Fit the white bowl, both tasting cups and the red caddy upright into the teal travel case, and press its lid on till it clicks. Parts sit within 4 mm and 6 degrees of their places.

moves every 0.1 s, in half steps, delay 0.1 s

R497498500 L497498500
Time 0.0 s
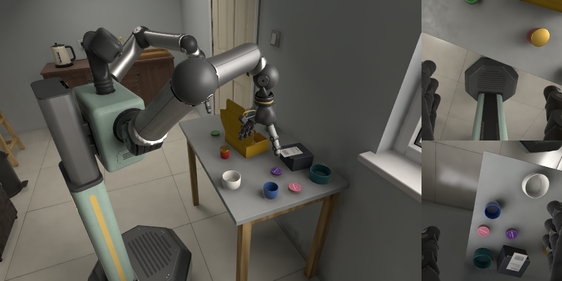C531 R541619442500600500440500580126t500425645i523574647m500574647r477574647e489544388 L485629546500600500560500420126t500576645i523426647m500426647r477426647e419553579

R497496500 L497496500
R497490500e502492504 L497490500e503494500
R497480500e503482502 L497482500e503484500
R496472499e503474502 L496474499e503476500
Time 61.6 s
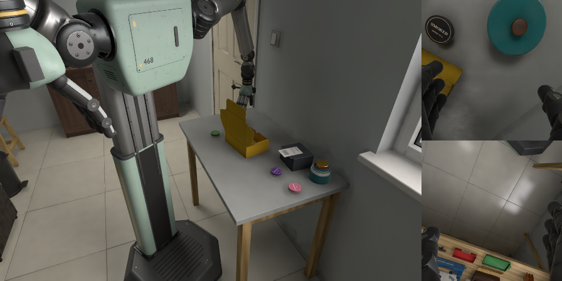C531 R444543327500600500565500576126t500425645i523574647m500574647r477574647e380469365 L550660606500600500557500583116t500568645i523434647m500434647r477434647e531516586

L454522580e544546479
L467534557e559572468
L484542530
L490530510
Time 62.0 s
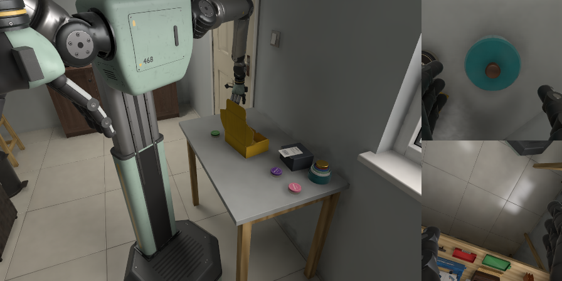C531 R444543327500600500565500576126t500425645i523574647m500574647r477574647e380468365 L542666621500600500557500582116t500568645i523434647m500434647r477434647e539526582

L494510501
hold
hold
L497520498
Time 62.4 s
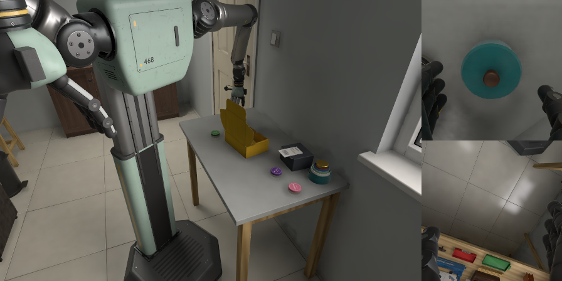C531 R444543327500600500565500576126t500425645i523574647m500574647r477574647e380468365 L541669621500600500556499583116t500568645i523434647m500434647r477434647e543533578

L498542496t500497500i500501500m500501500r500501500
L498550496t500494500i500505500m500505500r500504500e507568483
L498546499500500500500e498560489
L498538499i500504500m500504500r500504500e492544494
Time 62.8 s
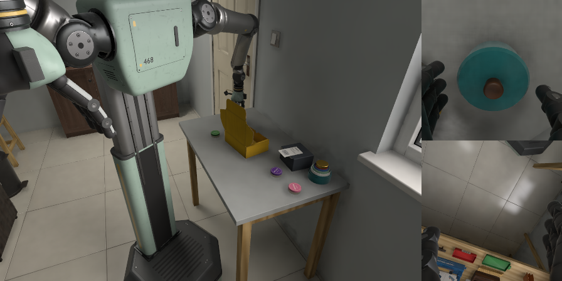C531 R444543327500600500565500576126t500425645i523574647m500574647r477574647e380468365 L541677621500600500557500582110t500564645i523437647m500437647r477437647e545543575

L497524500i500504500m500504500r500504500
L496510502t500499500i500504500m500504500r500504500
Lt500498500i500504500m500504500r500504500
L498498499t500497500i500504500m500504500r500504500
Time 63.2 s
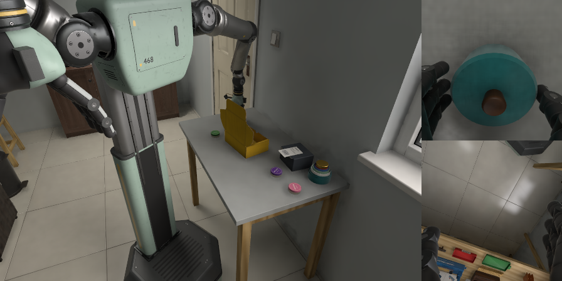C531 R444543327500600500565500576126t500425645i523574647m500574647r477574647e380468365 L541682621500600500557500582102t500562645i523442647m500442647r477441647e543550574

Lt500497500i500504500m500504500r500504500
Lt500497500i500505500m500505500r500504500
Lt500496500i500505500m500505500r500504500
Lt500501500i500505500m500499500r500504500
Li500505500m500499500r500504500
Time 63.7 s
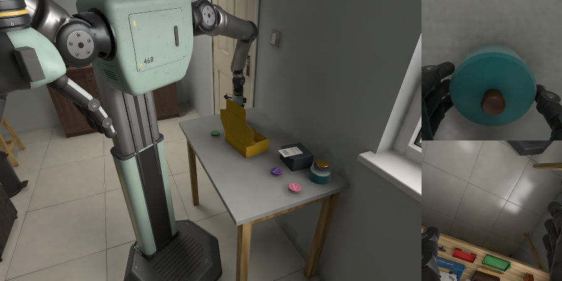C531 R444543327500600500565500576126t500425645i523574647m500574647r477574647e380468365 L541682621500600500557500582096t500559645i523449647m500445647r477447647e543550574

Li500505500r500505500
Li500505500r500505500
Li500499500r500505500
Li500499500r500500499
Lt500482500i500507500m500507500r500505500
Lt500468499i500515500m500514501r500513500
Lt500458495i500521498m500520500r500520499
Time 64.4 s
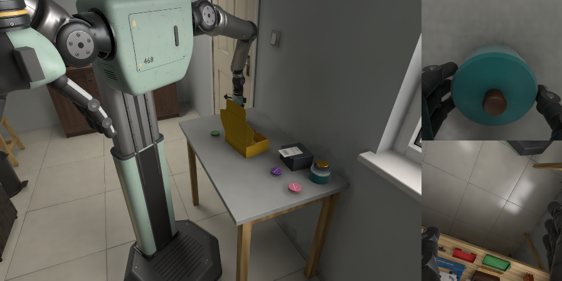C531 R444543327500600500565500576126t500425645i523574647m500574647r477574647e380468365 L541682621500600500557500582096t500559645i523451647m500446647r477451646e543550574

Lt500461495i500522498m500520500r500522498
Lt500461495i500524498m500522500r500523498
L497496500
L497494500
L499486502
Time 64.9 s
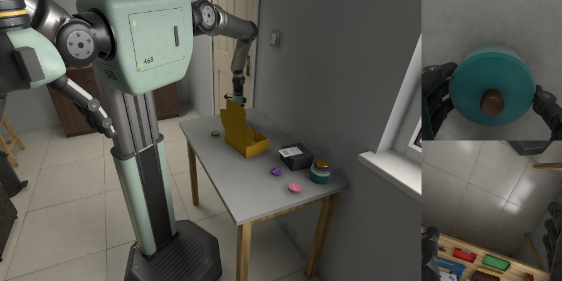C531 R444543327500600500565500576126t500425645i523574647m500574647r477574647e380468365 L541682621500600500557500582091t500556645i523452647m500446647r477452646e543550574

L497476500e499468512
L497464500e499452516
L497456500e500448514
L498450499e497442515
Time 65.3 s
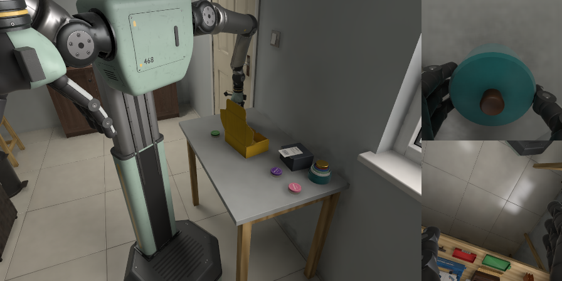C531 R444543327500600500565500576126t500425645i523574647m500574647r477574647e380468365 L541676621500600501557499582091t500556645i523452647m500446647r477452646e543544576

L498450499
L499468502
L501490498
hold
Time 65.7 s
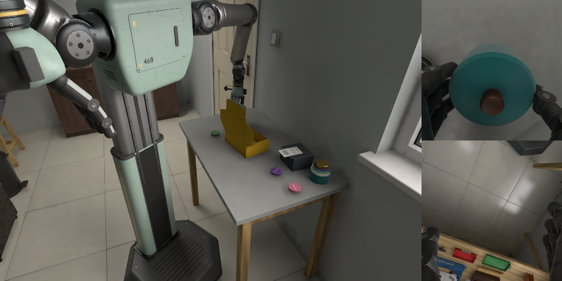C531 R444543327500600500565500576126t500425645i523574647m500574647r477574647e380468365 L541669621500600500557499582091t500556645i523452647m500446647r477452646e543533578

hold
L497498500
hold
L500482497
L503452492
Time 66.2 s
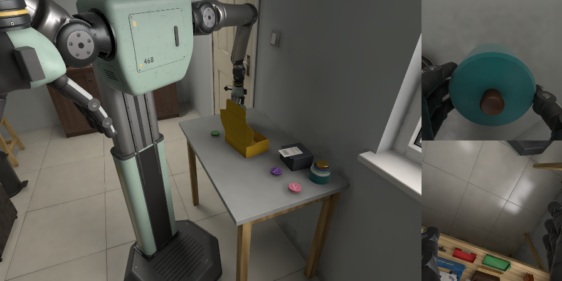C531 R444543327500600500565500576126t500425645i523574647m500574647r477574647e380468365 L541669621500600500557500582091t500556645i523452647m500446647r477452646e543533578

L512438472
L527442443
L541464421
L548482411
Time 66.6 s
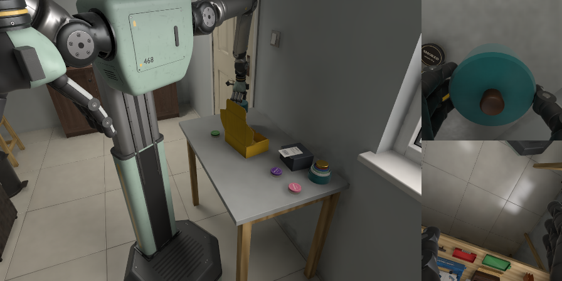C531 R444543327500600500565500576126t500425645i523574647m500574647r477574647e380468365 L545658614500600501557499582091t500556645i523452647m500446647r477452646e542517579

L550496408
L552498409
L552498409
L547498408
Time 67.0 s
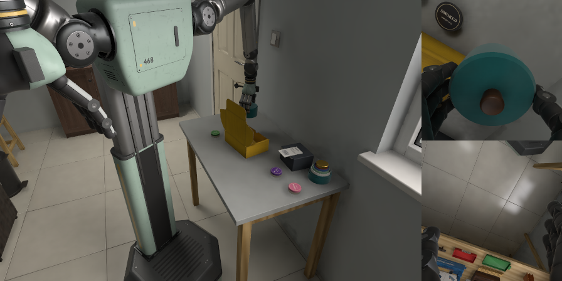C531 R444543327500600500565500576126t500425645i523574647m500574647r477574647e380468365 L556656594500600501557499582091t500556645i523452647m500446647r477452646e541510578

L547498408
L549498405
L551498404
L551498406
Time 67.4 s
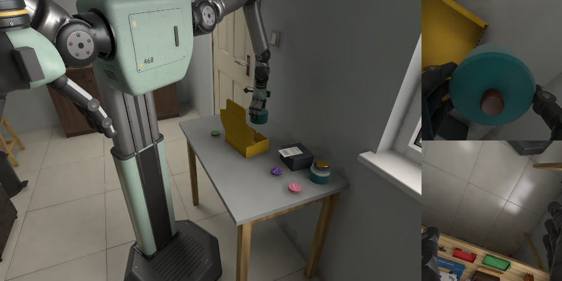C531 R444543327500600500565500576126t500425645i523574647m500574647r477574647e380468365 L567656574500600500557499582091t500556645i523452647m500446647r477452646e543511577

L551498406
L549498410
L551498406
L550498408
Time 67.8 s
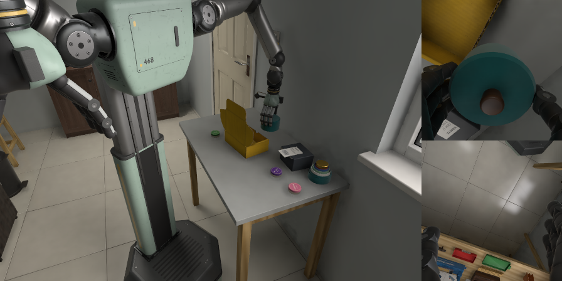C531 R444543327500600500565500576126t500425645i523574647m500574647r477574647e380468365 L579656553500600500557500582091t500556645i523452647m500447647r477452646e546519576

L550498408
L550498408
L550498408
L550498408
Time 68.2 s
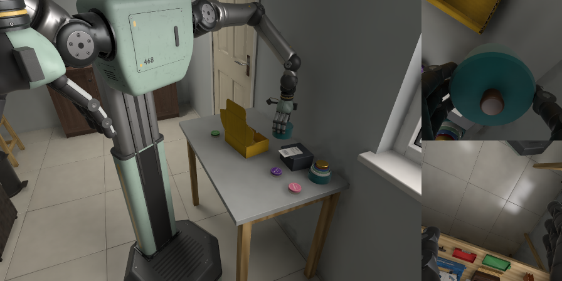C531 R444543327500600500565500576126t500425645i523574647m500574647r477574647e380468365 L590656533500600500557500582091t500556645i523452647m500446647r477452646e551533571

L549498410e537564440
L549498405e539558430
L551498406e537556423
L548498407e534554416
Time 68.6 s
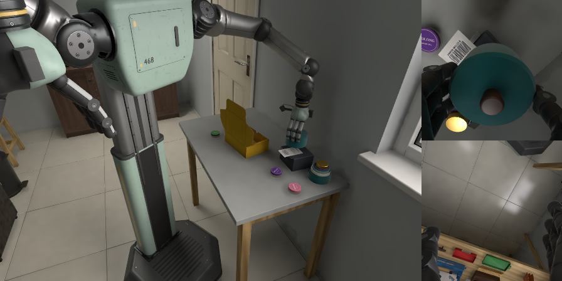C531 R444543327500600500565500576126t500425645i523574647m500574647r477574647e380468365 L602656512500600500557500582091t500556645i523452647m500446647r477452646e558548559

L547496408
L549498410
L547500416
L538504424
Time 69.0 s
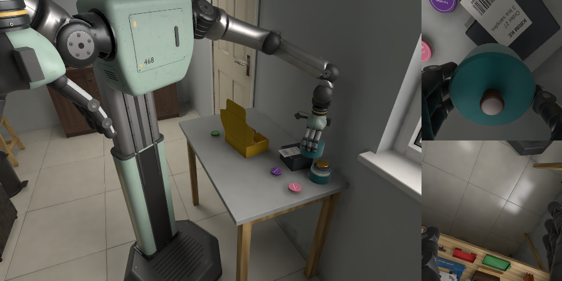C531 R444543327500600500565500576126t500425645i523574647m500574647r477574647e379469365 L613656492500600500557500582091t500556645i523452647m500446647r477452646e565557540

L526510445
L513516470
L504514491
L500508500
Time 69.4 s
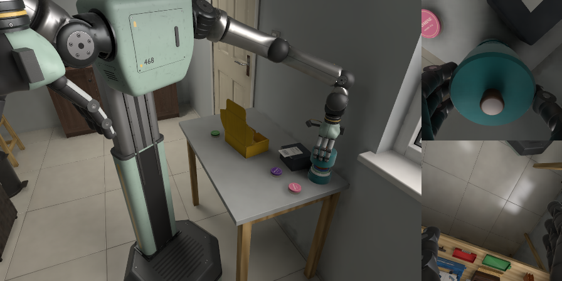C531 R444543326500600500565500576126t500425645i523574647m500574647r477574647e379469365 L619658479500600501557500582091t500556645i523452647m500446647r477452646e568561524

hold
hold
hold
L499512502
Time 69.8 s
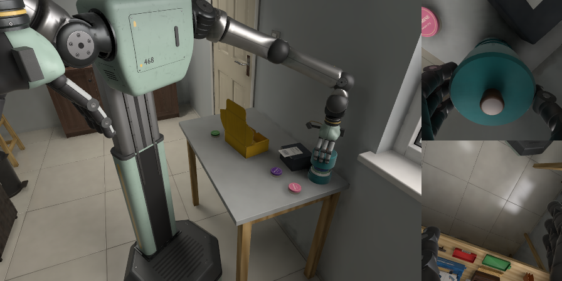C531 R444543327500600500565500576126t500425645i523574647m500574647r477574647e379469365 L620659479500600500557500582091t500556645i523452647m500447647r477452646e568561523

L499526502
L499532502
L497532500497500500500
L497528500
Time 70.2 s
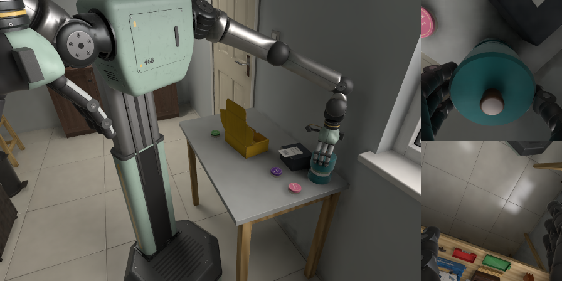C531 R444543327500600500565500576126t500425645i523574647m500574647r477574647e379469365 L620664479500600501557500582091t500556645i523452647m500446647r477452646e568563521

L499520502
L499508502
L496500502
hold
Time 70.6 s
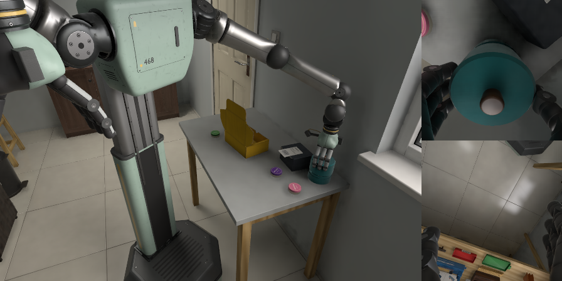C531 R444543327500600500565500576126t500425645i523574647m500574647r477574647e379469365 L620669479500600499557501582091t500556645i523452647m500447647r477452646e567565519

hold
L499502502
L499508502
L497514500
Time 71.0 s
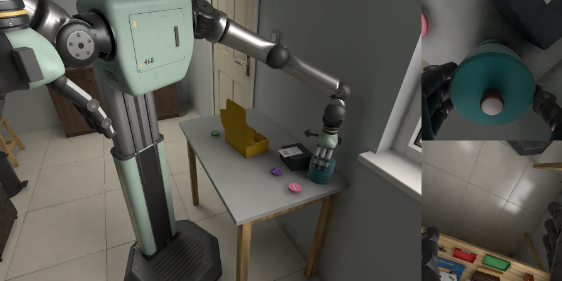C531 R444543327500600500565500576126t500425645i523574647m500574647r477574647e379469365 L620670479500600499557501582091t500556645i523452647m500447647r477452646e567566519

L496518502
L496518502
L499516502
L497514500
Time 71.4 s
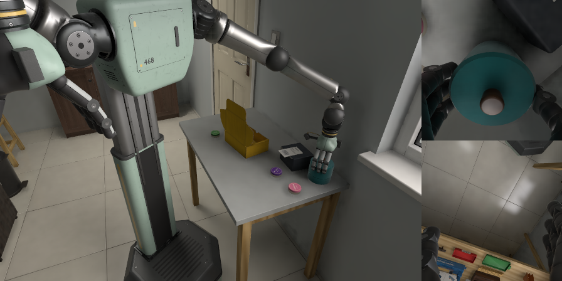C531 R444543327500600500565500576126t500425645i523574647m500574647r477574647e379469365 L620674479500600499557501582091t500556645i523452647m500447647r477452646e566567517

L499520502
L499520502
L498520503t500460495i500522498m500521500r500521499
L498522503
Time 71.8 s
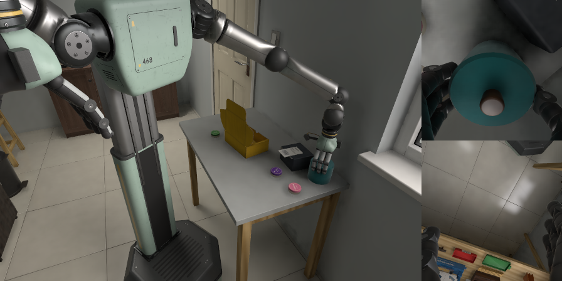C531 R443543326500600500565500576126t500425645i523574647m500574647r477574647e380468365 L620674479500600499557501583091t500556645i523452647m500447647r477452646e566567515

L498520503
L498512503
L498504503
L498494503
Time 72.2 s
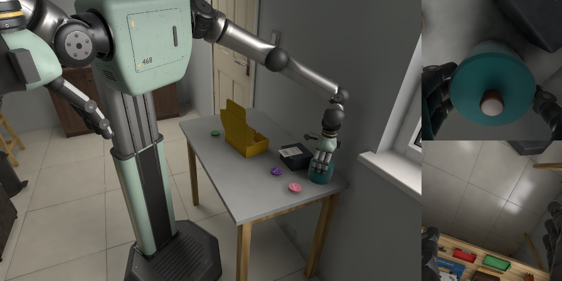C531 R443544326500600500565500576126t500425645i523574647m500574647r477574647e380469365 L620674479500600499557501582091t500555645i523452646m500446647r477452646e566567515

L498486503
L497478500
L497472500
hold
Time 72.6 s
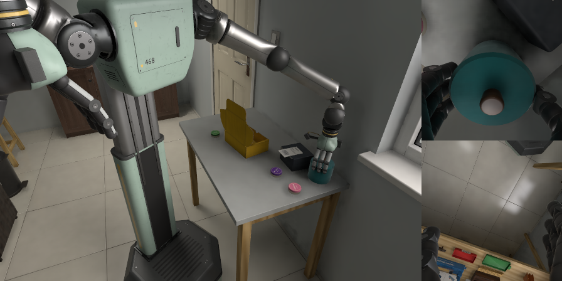C531 R444543326500600500565500576126t500425645i523574647m500574647r477574647e379469365 L620673479500600499557501582091t500555645i523452646m500447647r477452647e567567518

hold
L497490500
hold
hold
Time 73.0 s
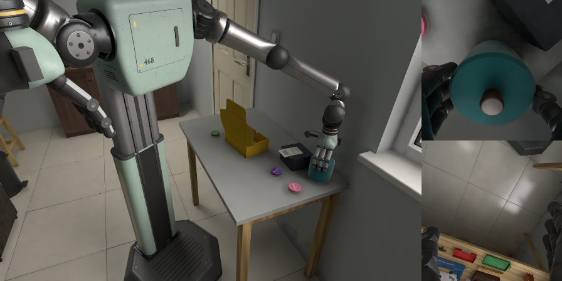C531 R444543327500600500565500576126t500425645i523574647m500574647r477574647e379469365 L620670479500600499557501582091t500555645i523452646m500446647r477452647e567566519

hold
L497502500
L497508500
L497510500
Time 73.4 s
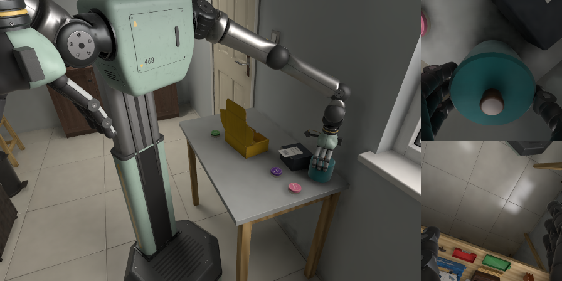C531 R444543327500600500565500576126t500425645i523574647m500574647r477574647e379469365 L620671479500600499557501583091t500555645i523452646m500446647r477452647e567566519

L497512500t500470498i500517499m500516500r500516499
L497508500t500490500i500506500m500505500r500505500
L497500500t500501500i500499500m500499500r500499500
hold
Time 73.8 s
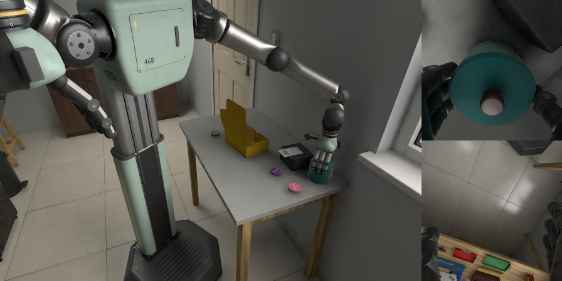C531 R444543327500600500565500576126t500425645i523574647m500574647r477574647e379469365 L620674479500600499557501582092t500556644i523451646m500446647r477451647e566567516

L496500502i500499500m500499500r500499500
Lt500500501i500499500m500499500r500499500
Lt500502500i500497500m500497500r500497500
Lt500505500i500492500m500494500r500492500
Lt500507500i500490500m500491500r500490500
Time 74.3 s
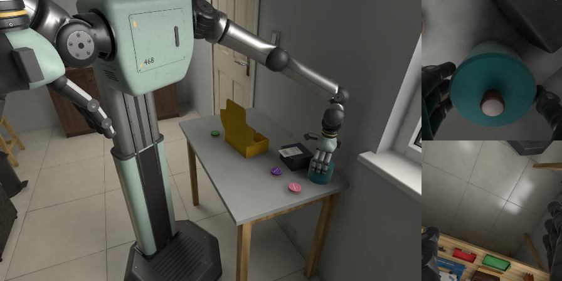C531 R444543327500600500565500576126t500425645i523574647m500574647r477574647e379469365 L620674479500600499557501582099t500559645i523448646m500443647r477448647e566567516

Lt500507500i500489500m500489500r500489500
L499494502t500508500i500489500m500490500r500489500
L499480502t500505500r500493500
L497462500t500498500i500501500m500503500r500501500
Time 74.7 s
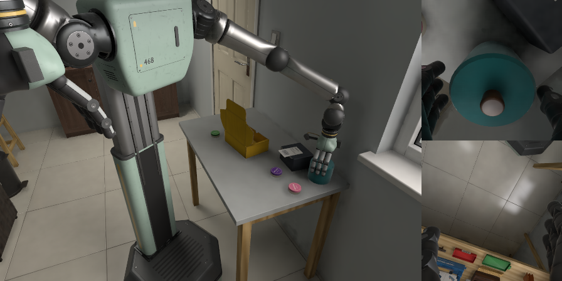C531 R444543327500600500565500576126t500425645i523574647m500574647r477574647e379469365 L620673479500600499557501582120t500568645i523435647m500430647r477434647e566567517

L497438500t500499500i500501500m500502500r500501500
L494420501t500503500i500497500m500497500r500497500
L483410500t500508500i500492500m500493500r500492500
L467410499t500508500i500492500r500492500e508458545
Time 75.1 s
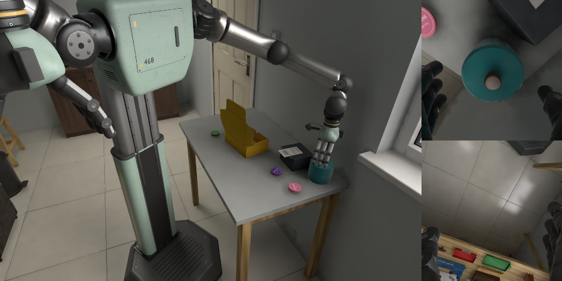C531 R444543327500600500565500576126t500425645i523574647m500574647r477574647e379469365 L619659479500600499557500582122t500569645i523432647m500429647r477432647e568562524

L447428499e506454548
L431452501e501456547
L433474502e500468534
L447490502e498482523
